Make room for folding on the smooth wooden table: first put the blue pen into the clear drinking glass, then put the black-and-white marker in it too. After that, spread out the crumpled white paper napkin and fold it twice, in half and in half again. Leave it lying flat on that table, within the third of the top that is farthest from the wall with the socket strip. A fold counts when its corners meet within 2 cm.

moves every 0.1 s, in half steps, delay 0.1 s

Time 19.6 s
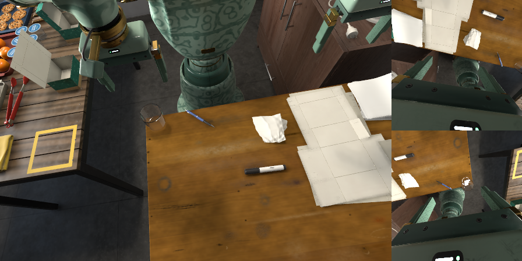C565 R459590320500600500401500487110e404554362 L575596340500600500401500487110e615562397

R500498502 L500498502
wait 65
R500502500 L500502500
R500514498e500500502 L500512498e498498502
R500530498e498512500 L500530498e500504504
R500542498e494530494 L500542498502500500500e502516504
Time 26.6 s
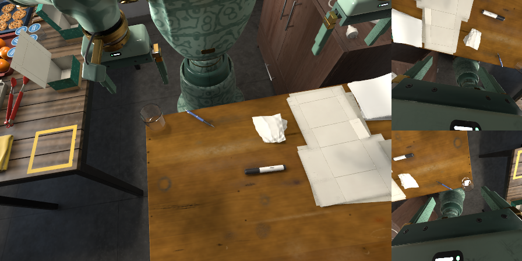C565 R459593320500600500401500487110e404554363 L574599340500600500401500487110e615562397

R498548494502500500500e495534492 L500544500e504524502
R498542496e496532494 L500534502e504524504
R500520504498500500500e494522498 L498518506498500500500e504516506
R501502508 L498502506e501500508
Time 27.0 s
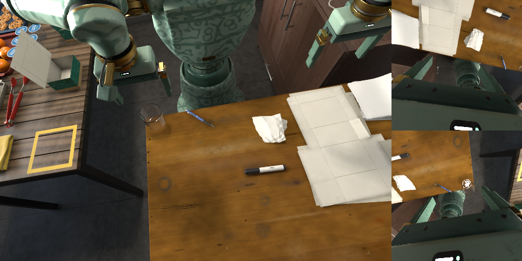C565 R459603319500600500401500487110e402562361 L575608339500600500401500487110e616568397

Le500496506
hold
hold
R500500500
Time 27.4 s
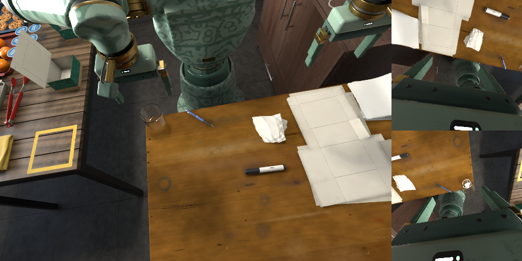C565 R459602319500600500401500487110e402562361 L574608340500600500401500487110e616567398

hold
R502504504500498500497
R505512508498494498500
R509528517496488498492
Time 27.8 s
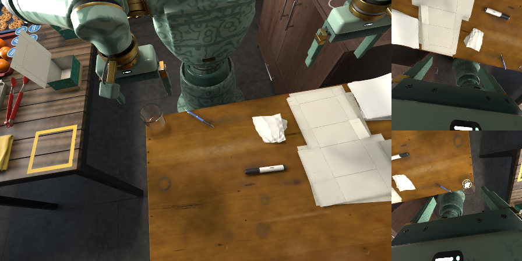C565 R460603320500600499401500486107e402563361 L574608340500600500401500487110e616567398

R514544529496480498500
R521560537494474496489
R525572542494468494500
R528580548494466494488
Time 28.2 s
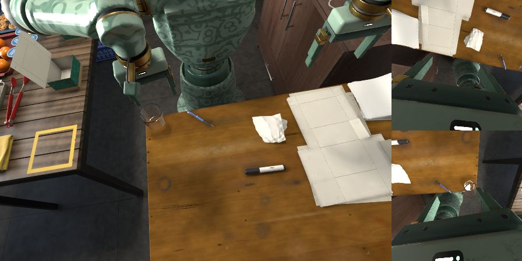C565 R464617328503600495406502467088e397571359 L574608340500600500401500487110e616567398

R528580550492466495500
R530580550492464495489
R530580548494464494500
R528580548494466494489
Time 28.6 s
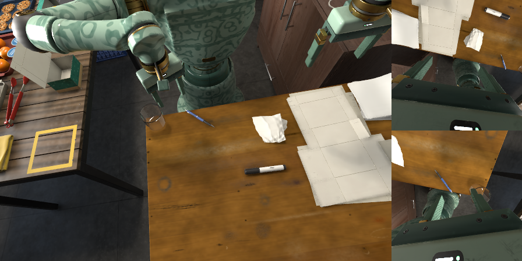C565 R470633337508599491417502445065e395579357 L574608340500600500401500487110e616567398

R528580548492466495500
R527578546492468495490
R523574538494474494500
R516570527496480496500
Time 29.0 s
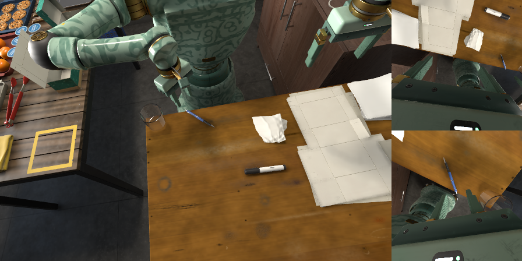C565 R476651347514598487433500426044e396591353 L574608340500600500401500487110e616567398

R511568517498488498500
R507560510500494498500
R504552504
R502538500
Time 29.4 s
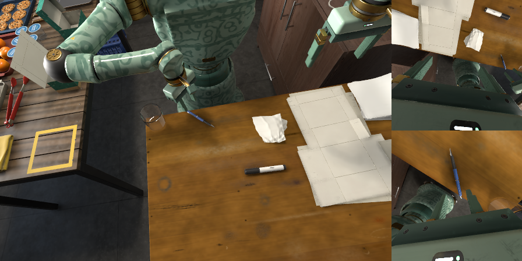C565 R478665350517598488439500421044e397602350 L574608340500600500401500487110e616567398

R500524500
R500512500
R500504500
hold
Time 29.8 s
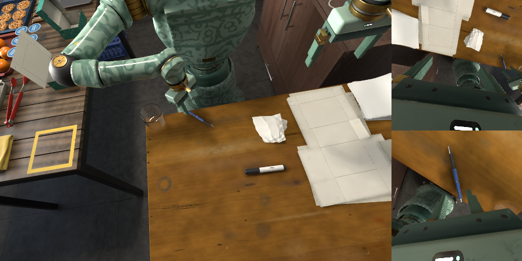C565 R478670350517598488439500421044e398607350 L574608340500600500401500487110e616567398

hold
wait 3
R498498502
hold
hold
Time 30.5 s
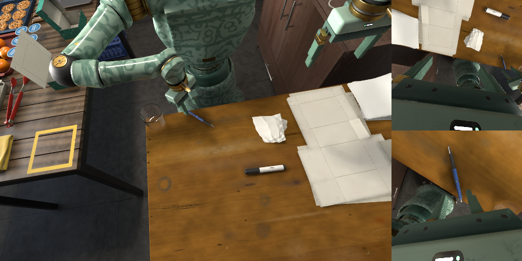C565 R478670350517598488439500421044e398607350 L574608340500600500401500487110e616567398

hold
hold
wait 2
R498504502
R496508502500498500500
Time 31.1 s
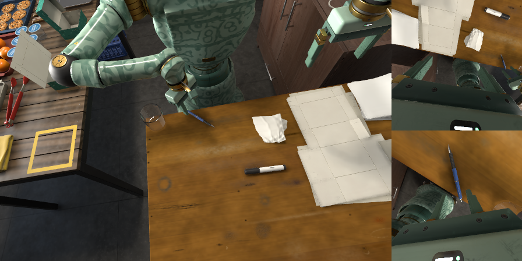C565 R478670350517598488439500421044e398607350 L574608340500600500401500487110e616567398

R496510500
R496510500
R496510500
R496510502
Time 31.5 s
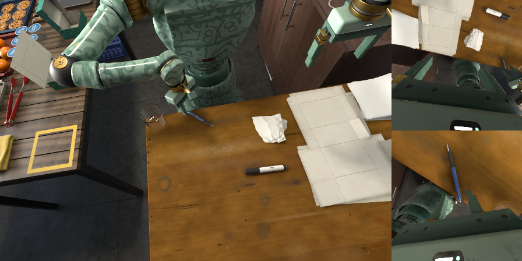C565 R477672350517598488440500420044e397609351 L574608340500600500401500487110e616567398

R498510502
R500510502
R500510500
R500510500
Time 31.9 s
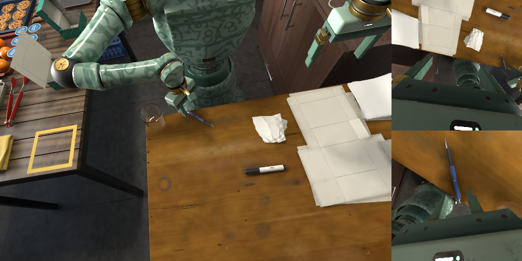C565 R477675350517598488440501420044e396610351 L574608340500600500401500487110e616567398

R500510502
R500510502
R500510500
R500510500
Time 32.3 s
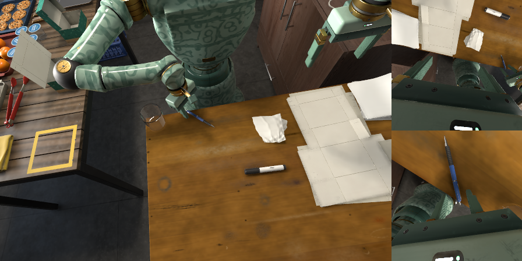C565 R477678350517598488440501420044e397612351 L574608340500600500401500487110e616567398

R498510502
R500498500
hold
R500500500
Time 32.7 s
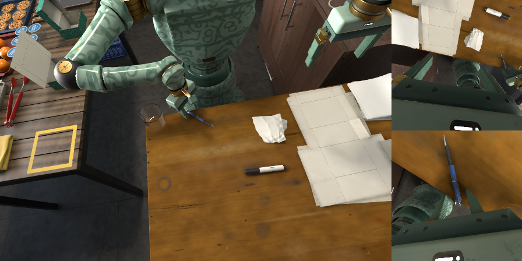C565 R477678350517598487440500420044e397612351 L575608340500600500401500487110e616567398

hold
hold
hold
R498498502500500500460
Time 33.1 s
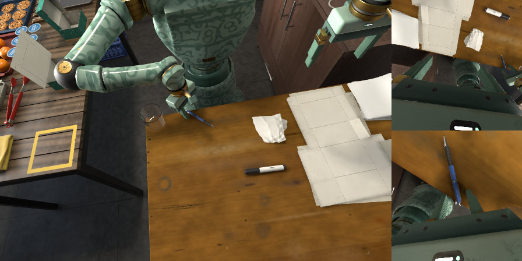C565 R477678350517598488440500420044e397613351 L574608340500600500401500487110e616567398

R498498502500500500460
R500498502500500500473
hold
R500498500
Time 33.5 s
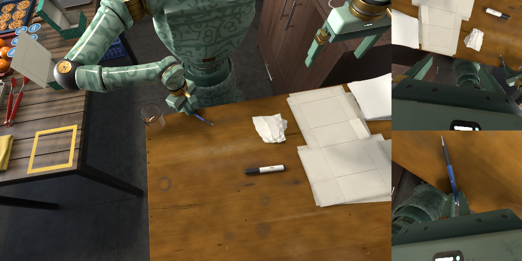C565 R477678350517598488440500420011e397612351 L574608340500600500401500487110e616567398

hold
hold
hold
hold
R500488502
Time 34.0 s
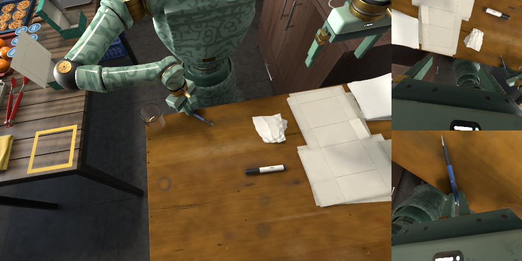C565 R477678350517598488440500420011e397612351 L574608340500600500401500487110e616567398

R498472502500498504500
R492450501501492510500
R486432499501488516500
R476418496504482526500
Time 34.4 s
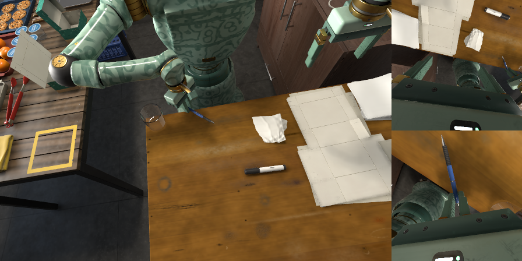C565 R476670350513599488443498418011e397607350 L574608340500600500401500487110e616567398

R465408493506474534500
R457406491507470540500
R449408490505468544500
R445418488505468544500
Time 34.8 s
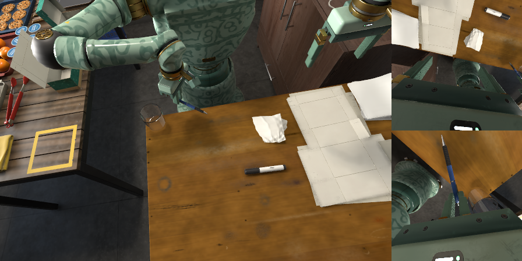C565 R468650348489599492462488408011e401588350 L574608340500600500401500487110e616567398

R443430486507468544500
R441444484507468546500
R439456482505466546500
R436462481505466544500
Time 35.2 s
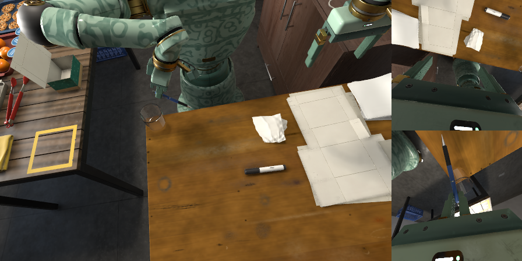C565 R453635344457590489494485401011e407570354 L574608340500600500401500487110e616567398

R434464481505466544500e515456519
R434466481505468544500e516456521
R438466480505468544500e516456523
R444468480505470540500e512464521
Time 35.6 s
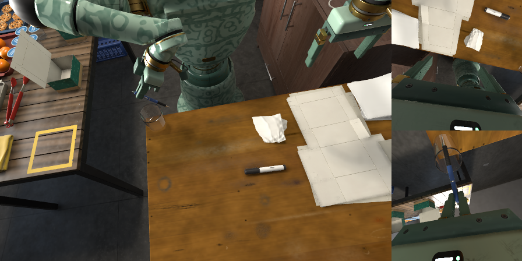C565 R441629340437575480519490402011e408563357 L574608340500600500401500487110e616567398

R453470483505474534500e505476518
R465478489502482526500
R479488493501488516500
R492494497501494508500
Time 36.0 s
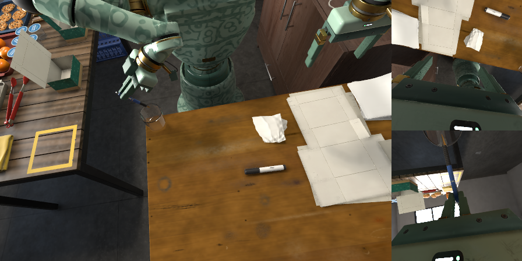C565 R432623337426560470537499407011e409558361 L574608340500600500401500487110e616567398

R496496500
hold
hold
hold
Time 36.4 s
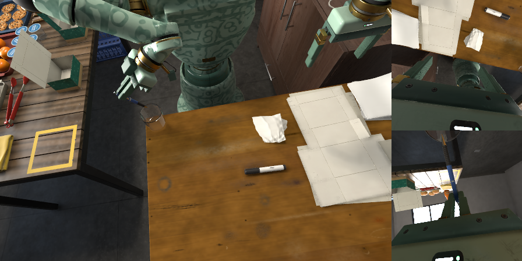C565 R431623336425559469538500408011e409557362 L574608340500600500401500487110e616567398

hold
hold
hold
hold
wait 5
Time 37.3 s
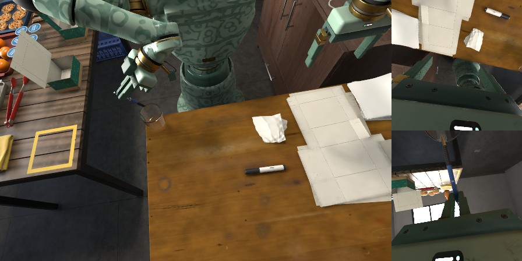C565 R431623336425559469538500408011e409557362 L574608340500600500401500487110e616567398

hold
hold
hold
hold
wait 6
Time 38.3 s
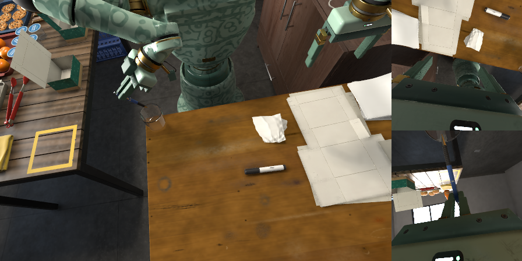C565 R431623336425559469538500408011e409557362 L574608340500600500401500487110e616567398

hold
hold
hold
hold
hold
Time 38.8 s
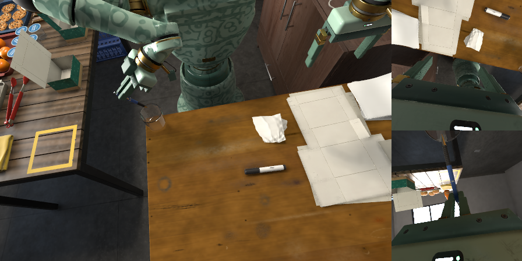C565 R431623336425559469538500408011e409557362 L574608340500600500401500487110e616567398

hold
hold
hold
hold
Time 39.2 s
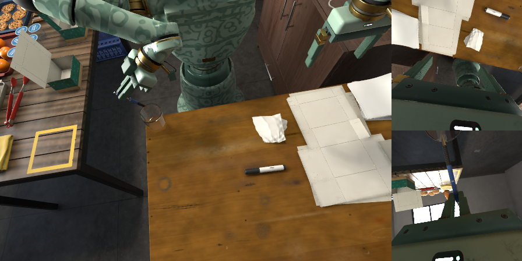C565 R431623336425559469538500408011e409557362 L574608340500600500401500487110e616567398

hold
R500502500
R500508500
R500520500
R500536498
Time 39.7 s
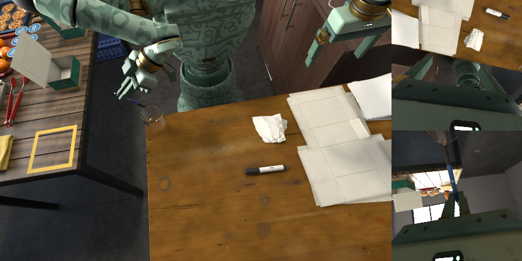C565 R431625336425559469538500408011e409559360 L574608340500600500401500487110e616567398

R500550498
R500556498
R502554498
R506546502
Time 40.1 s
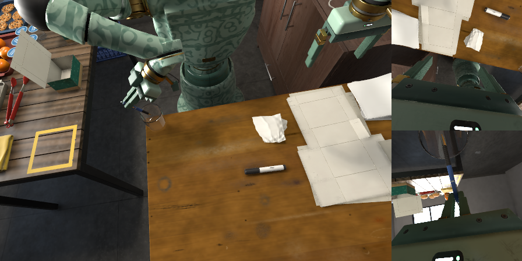C565 R431636335425558469538500407011e411564356 L574608340500600500401500487110e616567398

R508538503
R510532505
R511528507
R510524505e513524485
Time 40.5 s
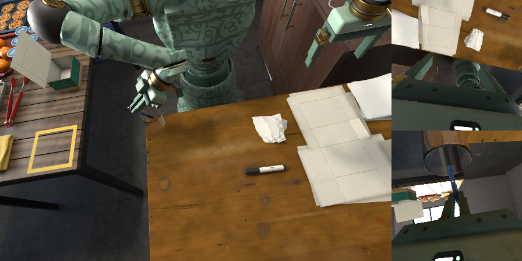C565 R433644336425558469538500408011e415570351 L574608340500600500401500487110e616567398

R510522505
R508518505
R504510504
R502504502
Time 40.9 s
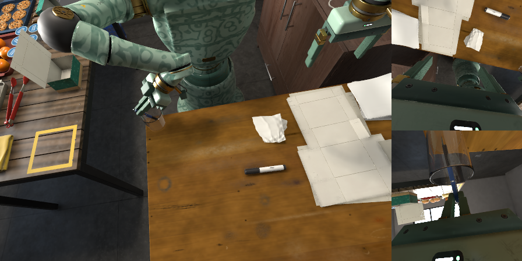C565 R435649337425559469538500408011e418574348 L574608340500600500401500487110e616567398

R500500502500500500519
hold
hold
hold
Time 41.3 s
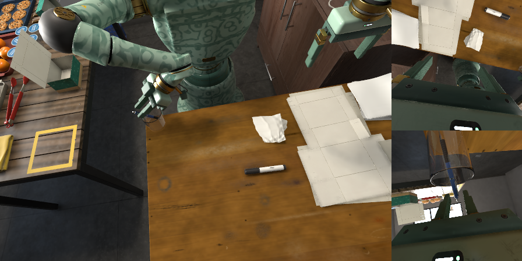C565 R435649337425559469538500408030e419574348 L574608340500600500401500487110e616567398

hold
hold
hold
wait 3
R504492502500500500503
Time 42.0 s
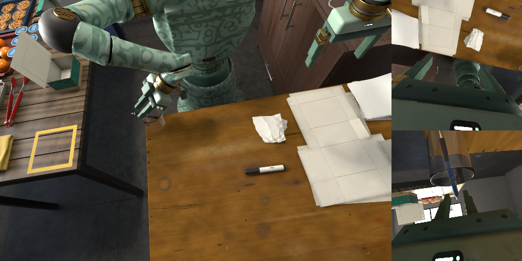C565 R435649337425559469538500408030e419574348 L574608340500600500401500487110e616567398

R508482503
R519466507500500498500
R531456506502500496500
R544456497503502488500
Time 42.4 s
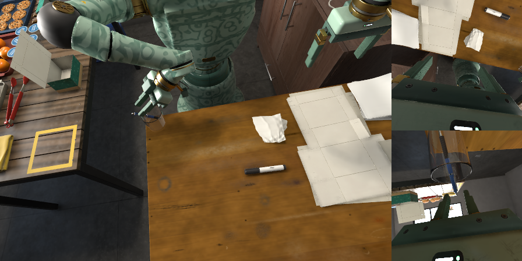C565 R438645337426559469538500408033e420571349 L574608340500600500401500487110e616567398

R557464486505504480504
R570480471508506469500e492514495
R579494456509506459505e483542483
R584502448510508451500
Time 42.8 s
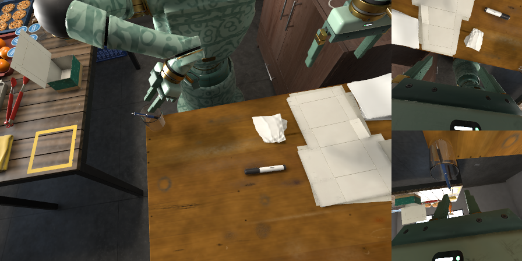C565 R450637334435571474536498407037e421568350 L574608340500600500401500487110e616567398

R588504445510508449508
R590506445510508449500
R590508445510508449500
R590512445510506449500
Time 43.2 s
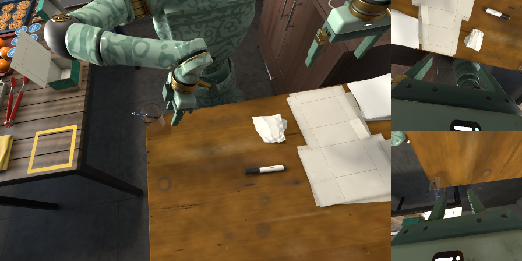C565 R470638323464592484528495404050e420579346 L574608340500600500401500487110e616567398

R590518445508506449500
R590526447508508449500
R590534447510508449500
R588538447508508449500
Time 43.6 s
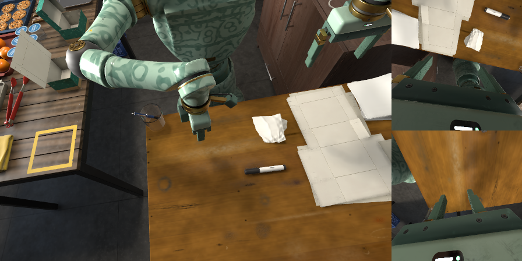C565 R490641311499600494521494402050e424594341 L574608340500600500401500487110e616567398

R588540445508508451500
R588538445508508451500
R586538447508508451500
R577540454507508455500
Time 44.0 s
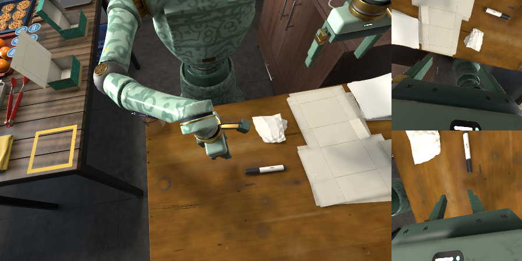C565 R513650298539592503513498401050e436613340 L574608340500600500401500487110e616567398

R565544461505508464500
R548550474502506476500
R533554486501504486500
R520552495499502492500
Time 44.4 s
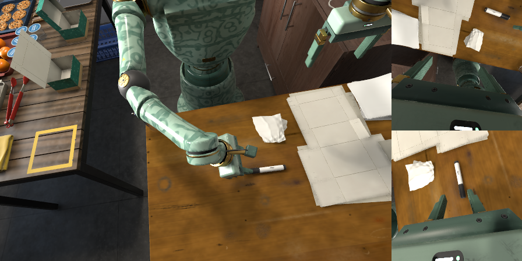C565 R525659291559581505509500400050e444620342 L574608340500600500401500487110e616567398

R510548499
R504534502
R504522502
hold
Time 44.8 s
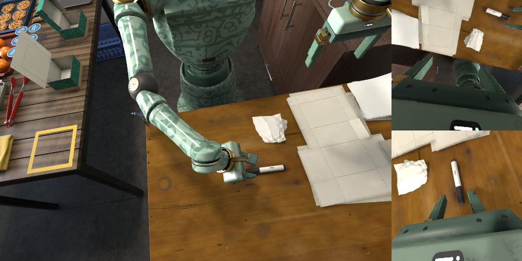C565 R528669290561579505508500400050e448625344 L574608340500600500401500487110e616567398

hold
hold
hold
hold
R498508498
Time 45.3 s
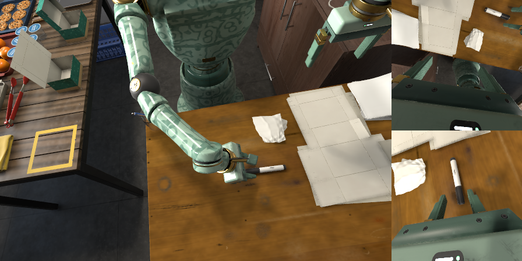C565 R528670290561579505508500400050e449626344 L574608340500600500401500487110e616567398

R496516496
R496522496
R496524496
R498518500
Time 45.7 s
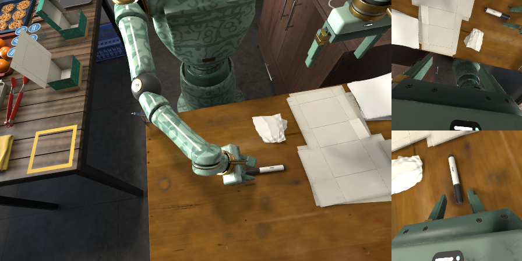C565 R527673289561579505508500400050e450627344 L574608340500600500401500487110e616567398

R500512500
hold
hold
hold
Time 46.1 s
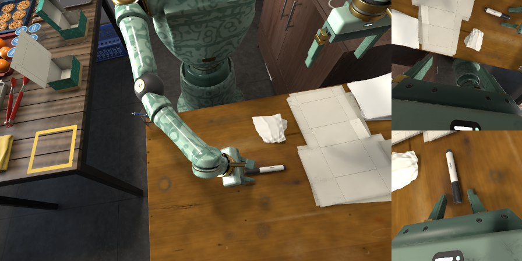C565 R527676289561579505508500400050e452628345 L574608340500600500401500487110e616567398

R498500502500502500460
R498500502500502500460
R500498502500500500460
R500498502500498500481
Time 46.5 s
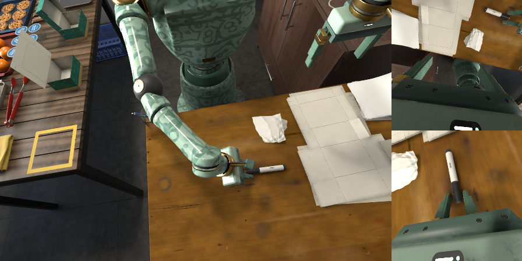C565 R527676289561579504507499400019e451628345 L574608340500600500401500487110e616567398

hold
hold
hold
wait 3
R500488502
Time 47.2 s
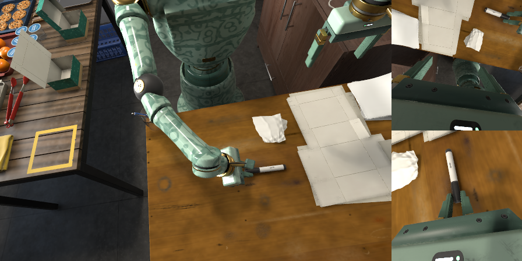C565 R527676289561579504508499400019e451628345 L574608340500600500401500487110e616567398

R498474502500500504500
R490456503499498508500
R482438507497498512500
R471426514495496516500
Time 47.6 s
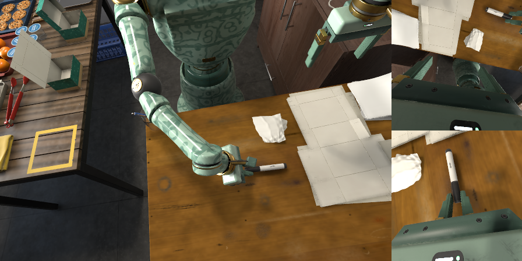C565 R526669289558581504508499400019e448624343 L575608340500600500401500487110e616567398

R457420521496494522500
R446420528496494526500e453440487
R438422531496494528500
R434422533496494528500
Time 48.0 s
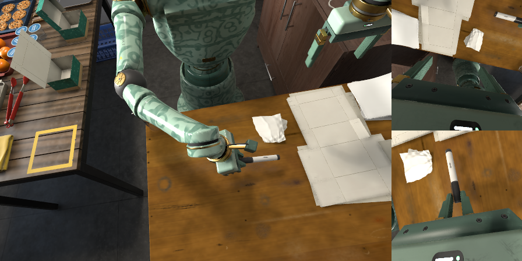C565 R518654293545589502511496401019e440616341 L574608340500600500401500487110e616567398

R434422533496492528500
R432428535496492530500
R429436537494494531500
R421448540494494533500
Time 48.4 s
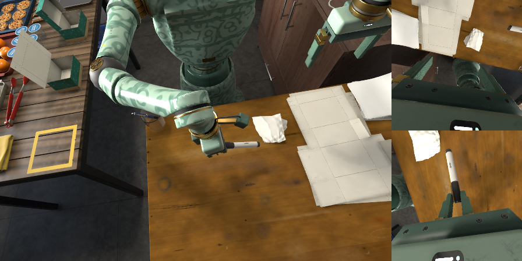C565 R503638300525597499517495402019e431602340 L574608340500600500401500487110e616567398

R413458545496492532500
R409468547496492532500
R405474549494494533500
R403478549495494534500
